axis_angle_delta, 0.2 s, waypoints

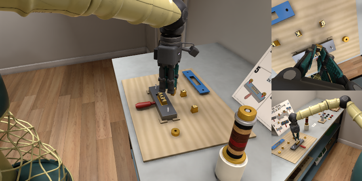R 832 -45 92, -5 -10 -99, -47 -88 11, 16. Camera 747 -606 468, -4 82 -57, 100 -1 -8

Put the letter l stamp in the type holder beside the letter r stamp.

position: -1.4 2.9 0.0; rotation: -0.06 0.06 -1.00 24.6; gripper: 0.0
